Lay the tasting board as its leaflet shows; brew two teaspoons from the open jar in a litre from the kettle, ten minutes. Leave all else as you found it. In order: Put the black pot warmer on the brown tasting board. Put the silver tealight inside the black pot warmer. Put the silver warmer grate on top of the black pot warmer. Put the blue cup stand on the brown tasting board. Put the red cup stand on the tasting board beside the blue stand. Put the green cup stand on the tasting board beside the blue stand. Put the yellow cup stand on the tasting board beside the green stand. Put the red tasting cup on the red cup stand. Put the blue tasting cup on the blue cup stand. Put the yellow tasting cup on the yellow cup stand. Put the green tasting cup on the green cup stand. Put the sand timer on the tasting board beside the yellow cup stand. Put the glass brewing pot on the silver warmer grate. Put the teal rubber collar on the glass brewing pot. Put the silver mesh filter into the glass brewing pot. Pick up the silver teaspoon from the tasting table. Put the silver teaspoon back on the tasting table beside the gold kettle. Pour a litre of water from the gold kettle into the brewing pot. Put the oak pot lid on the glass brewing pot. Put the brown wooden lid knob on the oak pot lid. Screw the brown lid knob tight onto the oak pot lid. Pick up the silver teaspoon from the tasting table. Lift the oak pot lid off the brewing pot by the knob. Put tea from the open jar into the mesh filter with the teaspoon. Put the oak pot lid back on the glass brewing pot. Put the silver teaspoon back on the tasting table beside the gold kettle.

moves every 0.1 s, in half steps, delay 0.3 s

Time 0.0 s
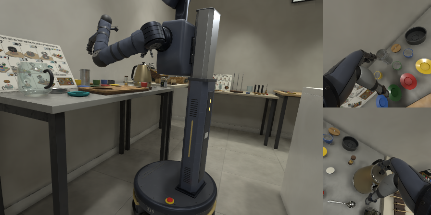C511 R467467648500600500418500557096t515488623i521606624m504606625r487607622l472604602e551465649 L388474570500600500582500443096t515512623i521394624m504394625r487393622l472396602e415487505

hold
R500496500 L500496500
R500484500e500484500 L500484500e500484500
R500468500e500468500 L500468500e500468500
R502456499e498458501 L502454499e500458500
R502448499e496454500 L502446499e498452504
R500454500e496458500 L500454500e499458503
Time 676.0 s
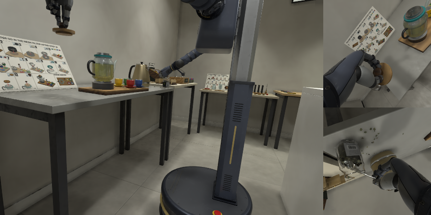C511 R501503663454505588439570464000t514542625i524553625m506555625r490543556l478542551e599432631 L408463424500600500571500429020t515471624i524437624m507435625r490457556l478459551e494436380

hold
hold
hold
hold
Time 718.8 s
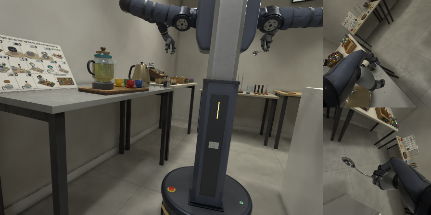C511 R684449569520598498470508595000t514542625i524553625m506554625r490543556l478542551e717418478 L517460606500600500430500429046t515484624i524423625m506422626r490460566l478461560e446407531

B500500482
R499498503 L499500498 B500500489
hold
B506500500
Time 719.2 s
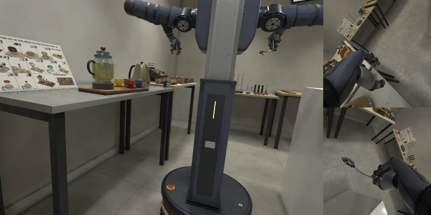C511 R689449561519598497478508597000t514542625i524553625m506554625r490543556l478542551e715419469 L525460610500600500425500434046t515484624i524423625m506422626r490460566l478461560e449407539

B518500501
B531500501
B541500500
B550500500
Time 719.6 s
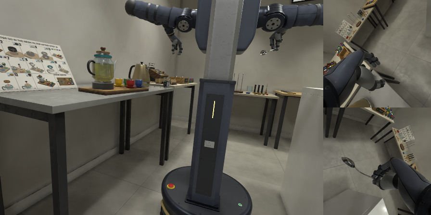C511 R690448560520598497479507597000t514542625i524553625m506554625r490543556l478542551e716420467 L527460612500600500424500435046t515484624i524423625m506422626r490460566l478461560e451407543

R502502503498500501500 B557500500
B562500500
B563500500
B561500500
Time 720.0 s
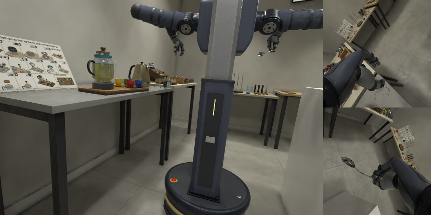C511 R698448583519598496479508597000t514542625i524553625m506554625r490543556l478542551e723420490 L535460634500600500424500435046t515484624i524423625m506422626r490460566l478461560e458407565

B557500500
B551500500
B543500500
B532500500
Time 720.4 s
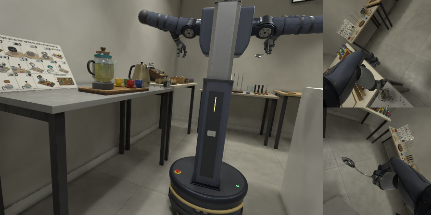C511 R706449609519598496479508597000t514542625i524553625m506554625r490543556l478542551e732420515 L544460660500600500424500435046t515484624i524423625m506422626r490460566l478461560e467407590

R497498495 B519500500
B507500501
B501500505
B499500513
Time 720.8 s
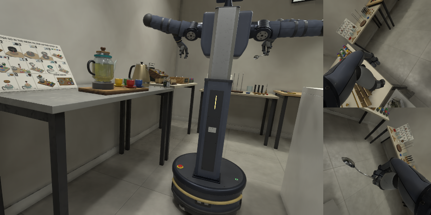C511 R711449623519598496479509597000t514542625i524553625m506554625r490543556l478542551e737420529 L549461674500600499424499435046t515484624i524423625m506422626r490460566l478461560e472407604

B499500523
L498502504 B500500531
Rt502515494i497491496m500494497 B501500539
R498500501 B500500547
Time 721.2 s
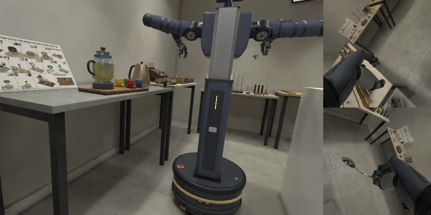C511 R708448626519598497475508597000t514542625i524553625m506554625r490543556l478542551e738420535 L544460671500600500426500433046t515484624i524423625m506422626r490460566l478461560e470407599

L499498498500498500500 B500500554
R497498499 L498498497 B500500559
B500500565
B500500570
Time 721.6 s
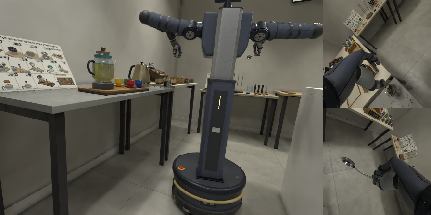C511 R697449641520598499462508592000t514542624i523552625m506554625r490543556l478542551e739420554 L528460663500600500437500423046t515484624i524423625m506422626r490460566l478461560e465406581

B500500574
B500500577
B500500580
L499500498 B500500581
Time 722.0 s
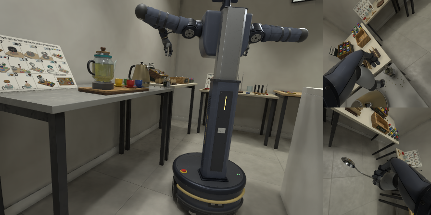C511 R677449660519598504443508582000t514542624i523552625m506554625r490543556l478542551e736420585 L507460646500600500455500411046t515484624i524423625m506422626r490460566l478461560e463406552

B500500581
B500500580
B500500579
B500500576
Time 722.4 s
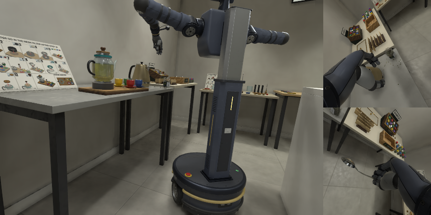C511 R649449676518598508425508566000t514542624i523552625m506554625r490543556l478542551e725421617 L488460620500600500478500402046t515484624i524423625m506422626r490460566l478461560e468406519

B500500572
B500500567
B500500562
B500500557
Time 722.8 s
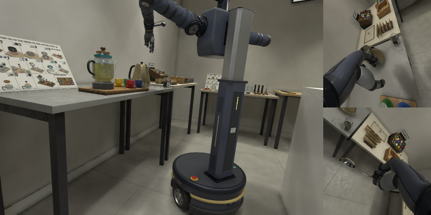C511 R619448684515598512412508546000t514542624i523552625m506554625r490543556l478542551e707421645 L476460592500600500501500400046t515484624i524423625m506422626r490460566l478461560e480406489

B500500550
L501500502 B500500542
R503500501 B500500534
B500500526
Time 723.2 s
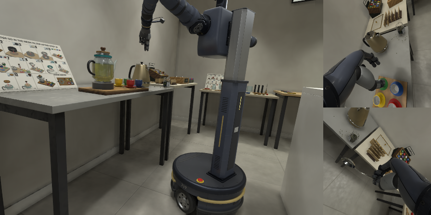C511 R599449686513598514406508532000t514542624i523552625m506554625r490543556l478542551e693421659 L471460572500600500517500401046t515484624i524423625m506422626r490460566l478461560e491406473

B500500517
R503500501 L501500502 B500500509
hold
hold
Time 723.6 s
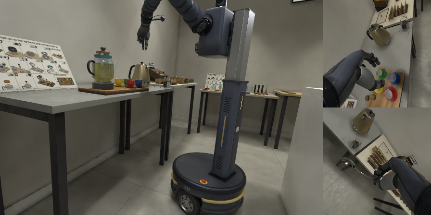C511 R586449685512598516403508523000t514542624i523552625m506554625r490543556l478542551e682420669 L470460560500600500527500404046t515484624i524423625m506422626r490460566l478461560e500406462

hold
R500504500 L500504500
R500516500e500518500 L500516500e500516500
R500532500e498536501 L500532500e500536500
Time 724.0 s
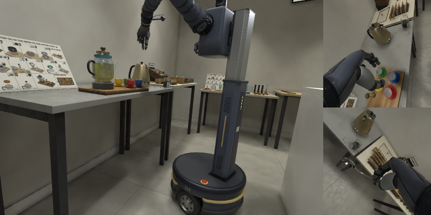C511 R585449685512598516403508522000t514542624i523552625m506554625r490543556l478542551e680419670 L470460559500600500528500404046t515484624i524423625m506422626r490460566l478461560e501406460

R500544500e500542500 L500546500e500544500
R500552500e504536495 L500552500e500542500
R500550500e502538496 L500550500e500540500
R500544500e500542500 L500544500e500542500
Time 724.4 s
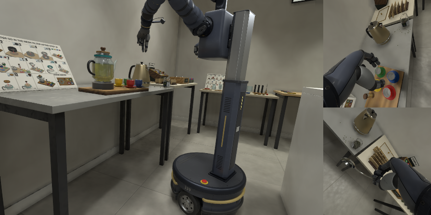C511 R585455685512598516403508522000t514542624i523552625m506554625r490543556l478542551e681425669 L470467559500600500528500404046t515484624i524423625m506422626r490460566l478461560e501412460

R500540500i499492497m499493497e500544500 L500542500e500544500
R500542500e498546501 L499542498e502544499
R500538500e498550504 L501538497e503544498
R500530500e494550506 L502528499e502542499
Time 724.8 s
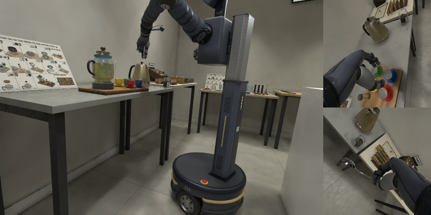C511 R585465685512598516403508522000t514542624i523552625m506554625r490543556l478542551e681432669 L470476559500600500527500404046t515484624i524423625m506422626r490460566l478461560e501419461

Re496530505 L500514500e500524500
hold
hold
hold
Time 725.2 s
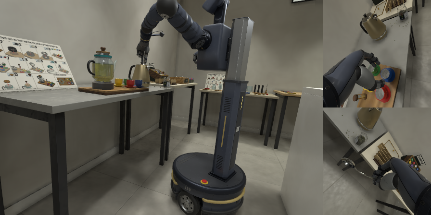C511 R585472685512598516403508522000t514542624i524552625m506554626r490543556l478542551e680442670 L471484559500600500527500404046t515484624i524423625m506422626r490460566l478461560e501429460

hold
R500502500
L502500503502500499500
L505502511505502497500
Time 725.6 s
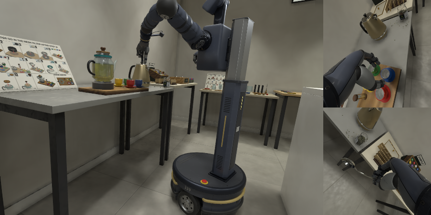C511 R585472685512598516403508522000t514542624i524552625m506554626r490543556l478542551e680443670 L470484559500600500527500404046t515484624i524423625m506422626r490460566l478461560e501430460

L509502525511502495500
L512504542518504491500
L518502555526506488500
L523500566531506485500
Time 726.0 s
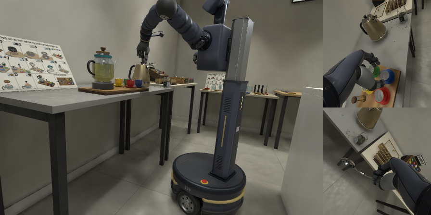C511 R585472685512598516403508522000t514542624i524552625m506554626r490543556l478542551e680443670 L471484562502600504527503404046t515484624i524423625m506422626r490460566l478461560e500431461

L527496577538504481500
L531490587543502478500
L531484591545502474500
L534478595548500472500
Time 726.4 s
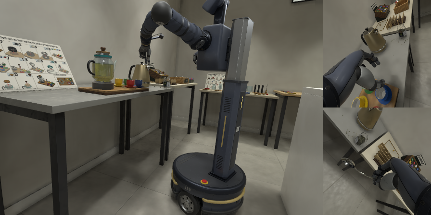C511 R585472685512598516403508522000t514542624i524552625m506554626r490543556l478542551e680443670 L476484575512597522524519405046t515484624i524423625m506422626r490460566l478461560e496436463

L532476596551496468500
L530472592550492464500e461562551
L526470590548488460500e462560559
L521472586545484460500e464562567
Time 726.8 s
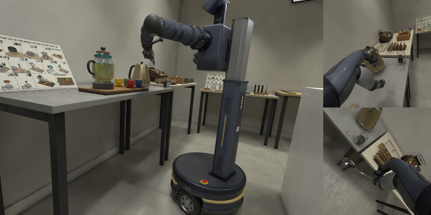C511 R585472685512598516403508522000t514542624i524552625m506554626r490543556l478542551e680443670 L485478599532575558532549419046t515484624i524423625m506422626r490460566l478461560e485451473

L516482582539480457500e469566571
L515488576535478454500e475566580
L511502571529474456500e479564584
L513514565522472456500e486560587
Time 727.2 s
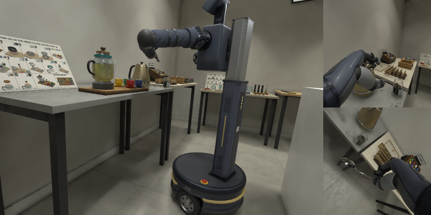C511 R585472685512598516403508522000t514542624i524552625m506554626r490543556l478542551e680443670 L489472617542543580553559439046t515484624i524423625m506422626r490460566l478461560e479461483

L517526560514472458500e492554588
L521536555506472461500e497550589
L525544548500474462500e502544589
L533552541496474467500e507542586
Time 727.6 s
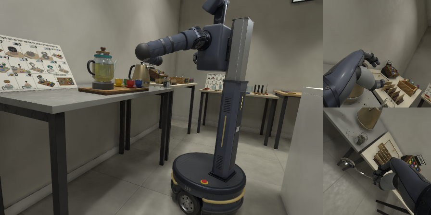C511 R585472685512598516403508522000t514542624i524552625m506554626r490543556l478542551e680443670 L492473635533511594584543466046t515484624i524423625m506422626r490460566l478461560e474478506

L537556533490476473500e512536582
L542554526487478475500e516530578
L543552520484480479500e517526572
L544550513483484485500e520522565
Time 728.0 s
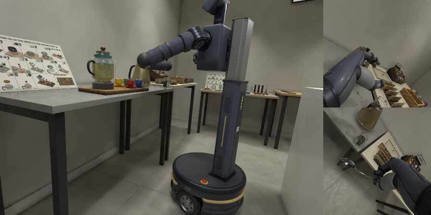C511 R585472685512598516403508522000t514542624i524552625m506554626r490543556l478542551e680443670 L498484644517507598597519482046t515484624i524423625m506422626r490460566l478461560e475487525

L542544507484486489500e519516557
L538536504485488491500e518512550
L534530502489490493500e515510543
L528524499490492495500e514508534
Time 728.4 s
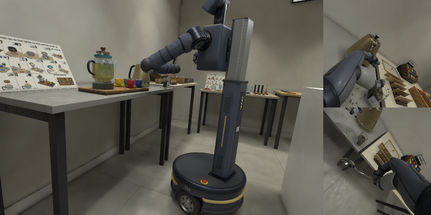C511 R585472685512598516403508522000t514542624i524552625m506554626r490543556l478542551e680443670 L507495647505517598600505494046t515484624i524423625m506422626r490460566l478461560e479492539

L519516497491496496500e511506521
L513510499494498499500e506502513
hold
hold
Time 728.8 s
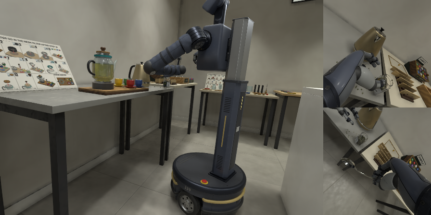C511 R585472685512598516403508522000t514542624i524552625m506554626r490543556l478542551e680443670 L513500647500524597600500500046t515484624i524423625m506422626r490460566l478461560e482493546

hold
hold
hold
L499500498
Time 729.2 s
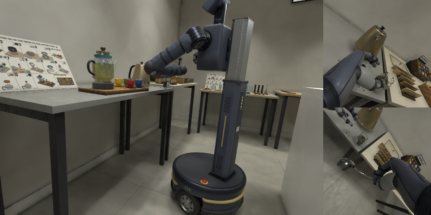C511 R585472685512598516403508522000t514542624i524552625m506554626r490543556l478542551e680443670 L514502647500526597600500500046t515484624i524423625m506422626r490460566l478461560e483494548

hold
hold
Li500499500
L499506503t500504500i500496500m500496500
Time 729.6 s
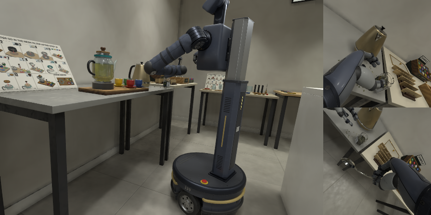C511 R585472685512598516403508522000t514542624i524552625m506554626r490543556l478542551e680443670 L514502647500526597600500500046t515484624i524423625m506422626r490460566l478461560e482493547

L500514507
L501528516t500512500i500489500m500489500
L501538523t500503500i500497500m500497500
L499540524t500509500i500491500m500491500
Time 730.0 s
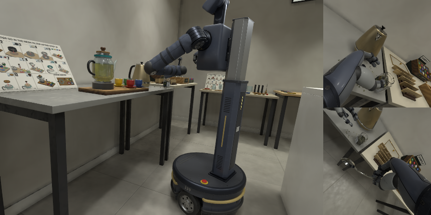C511 R585472685512598516403508522000t514542624i524552625m506554626r490543556l478542551e680443670 L514503648500526597600500500052t515486624i524420625m507419626r490460566l478461560e483494547

L501538523t500504500i500496500m500497500
L501530516t500512500i500488500m500488500e509506514
L501518509t500517498i500488500m500483499
L500508504i500489499
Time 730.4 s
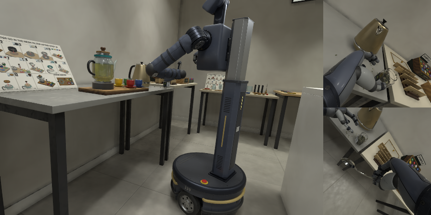C511 R585472685512598516403508522000t514542624i524552625m506554626r490543556l478542551e680443670 L514512653500526597600500500070t515496625i524411625m507411626r490460566l478461560e486497550

Li500493499
Li500495499m500498500
Rt503515495i497491496
hold
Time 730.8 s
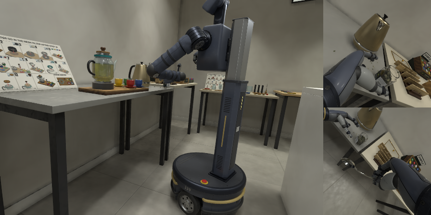C511 R585472685512598516403508522000t514542624i524552625m506554626r490543556l478542551e680443670 L514514655500526597600500500096t515512623i524397625m507394625r490460566l478461560e487498551

hold
hold
hold
L500504507
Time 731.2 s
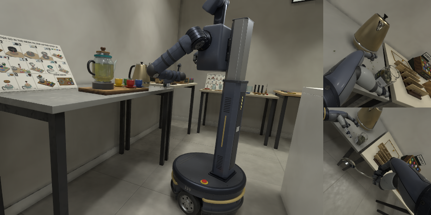C511 R585472685512598516403508522000t514541625i523552625m506554625r490543556l478542551e680443670 L514514655500526597600500500096t515512623i524394624m507394625r490460566l478461560e487498551

L499510517
L499516532499500498500
L502522544t500498501i500502501m500502500
L501522547
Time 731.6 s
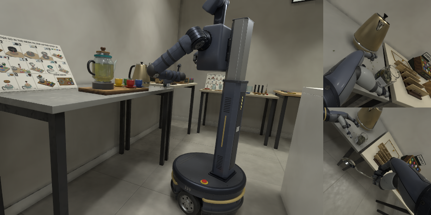C511 R585472685512598516403508522000t514541625i523552625m506554626r490543556l478542551e680443670 L514515656500526597600500500096t515512623i524394624m507394625r490460566l478461560e487498552

L502516544t500496501i500504501m500504500
L500510538t500493502i500501500m500502500
L499504532t500487503i500503501m500505501r500500498l501499498
L499502522t500496501m500502501r499500500l501500500e516508511
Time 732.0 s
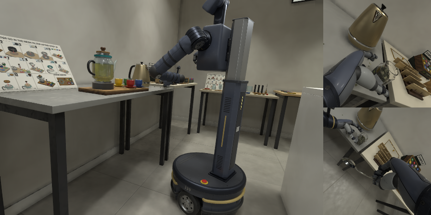C511 R585472685512598516403508522000t514541625i523552625m506554626r490543556l478542551e680443670 L514520666500526597600499500096t515510624i524397625m507396625r490460566l478461560e492499558

L501500513t500493501i500506501m500505500r500500499l500500499e515514502
Lt500488501i499508502m500507500r500500497l500500498e509510499
L500500500t501482501i499509501m500509500
Lt500510498i500496499m500497500r500500502l500500502
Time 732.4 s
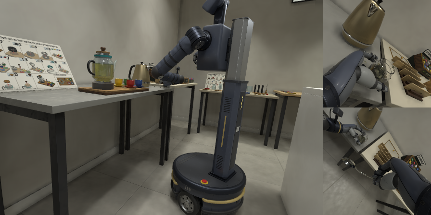C511 R585472685512598516403508522000t514541625i523552625m506554626r490543556l478542551e680443670 L514520672500526597600499500086t515501626i524401626m507400626r490460565l479461559e495501561

Lt500514498i501496498m500501500
Li501498498l500500502
Lt500505499
Li500504500
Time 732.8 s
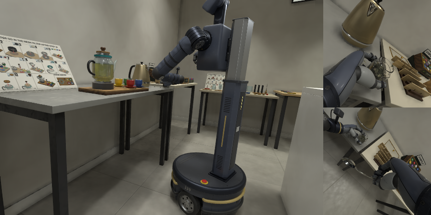C511 R585472685512598516403508522000t514541625i523552625m506554626r490543556l478542551e680443670 L514520672500526597600499500083t515501626i523402626m507404626r490460565l478461559e495501561

Lt500498500i500501500m500501499
Lt500489502i499504501m500505500r500500498l501500498
Lt500497500i500502500m500501500r500500501l501500500
Lt500499499m500499500r500500501
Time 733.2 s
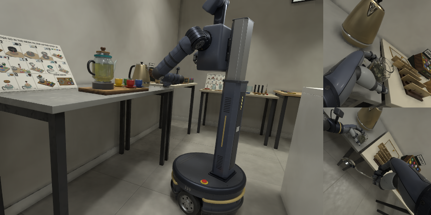C511 R585472685512598516403508522000t514541625i523552625m506554626r490543556l478542551e680443670 L514521672500526597600499500083t515505625i524406625m506407625r490460566l478461559e495501561

Lr500500501l500500501
Lt500499499
Lt500496501i500503500m500505500r500500499l500500499
Lt500497500m500503500r499500500l500500501
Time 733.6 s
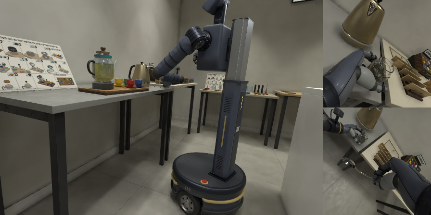C511 R585472685512598516403508522000t514541625i523552625m506554626r490543556l478542551e680443670 L514520672500526597600499500077t515500625i524408626m507408625r490460566l479461559e495501561

Lt500496500i500504500m500504500r499500500l500500501
Rt502515494i499492496 Lt500498499r500500501
Lt500497500r501500500
Lt500493500i500504500m500505500r501500499l500500499
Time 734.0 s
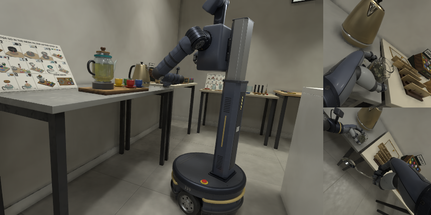C511 R585472685512598516403508522000t514541625i523552625m506554626r490543556l478542551e680443670 L514520672500526597600499500070t515497625i524411626m506411625r490460566l479461560e495501561

Lt500497500i500503500m500503500r500500499
Lt500500499i500500499m500501500
Lt500495500i500502500m500502500
Lt501486499i499506500m500507499r500500497l501500498
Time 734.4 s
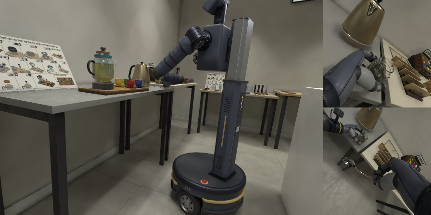C511 R585472685512598516403508522000t514542624i524552624m506554626r490543556l478542551e680443670 L514520672500526597600499500061t515491625i524415625m506415625r490460566l478461559e495501561

Lt501482499i499510500m500510499l501499497
Lt501477497i499512499m500513498r500500497
Lt501478497r500500497l501500498
Lt501476497i499513499m499513498r500500497l500500498
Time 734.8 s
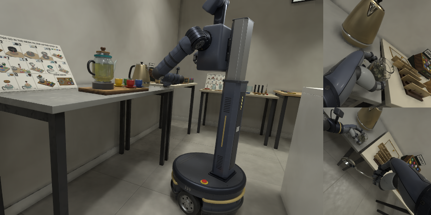C511 R585472685512598516403508522000t514542624i524552624m506554626r490543556l478542551e680443670 L514520672500526597600499500058t515489624i523416625m506416625r490460564l479461558e495501561

Lt501476496l500500498
Lr500500497l500500498
L500500500
Lr500499498l500499498
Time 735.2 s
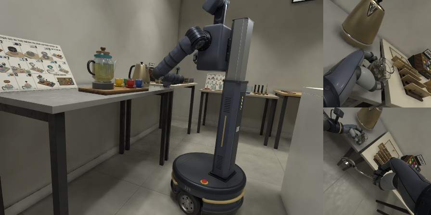C511 R585472685512598516403508522000t514542624i524552624m506554626r490543556l478542551e680443670 L514520672500526597600499500056t515488625i523417625m506417625r490460560l479460555e495501561

hold
hold
L500498500r500499499l500499499
L500494500500498500500
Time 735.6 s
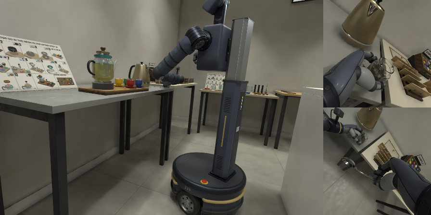C511 R585472685512598516403508522000t514542624i524552624m506554626r490543556l478542551e680443670 L514520672500526597600500500056t515488624i523417625m506417625r490459558l478459552e495501561

L500484500
L502472499501500502500m500513497r499499499l500500499
L507466489
L515466474
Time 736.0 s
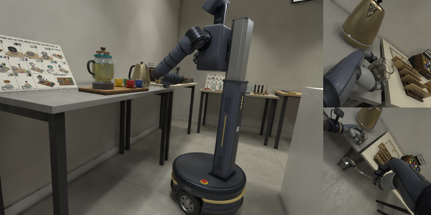C511 R585472685512598516403508522000t514542624i524552624m506554626r490543556l478542551e680443670 L514519672499526596600499501056t514488624i523417625m506417626r490459557l478458552e495501561

L525478461e493502485
L530494450e497508481
L535500447e501514478
L535498447e502514477
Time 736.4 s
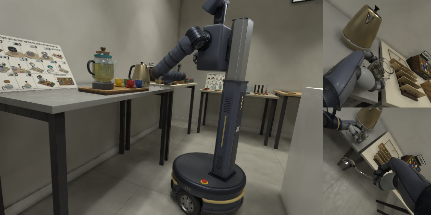C511 R585472685512598516403508522000t514542624i524552624m506554626r490543556l478542551e680443670 L516513668499526597600500501056t514488624i523417625m506417625r490458556l478459551e494501560

L534498445e505514478
L534500445e505516478
L535500447e506516480
L534502448e509516480
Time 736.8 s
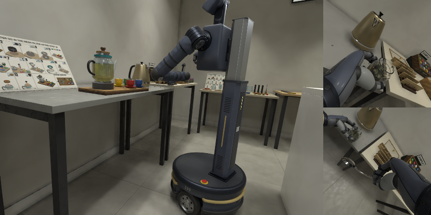C511 R585472685512598516403508522000t514542624i524552624m506554626r490543556l478542551e680443670 L525513655499526597600500501056t514488624i523418625m506417625r490458556l478459551e494504554

L530514453t504476497r500499500e511518479
L525528461e511518479
L516540476e510514482
L505550490e509512485
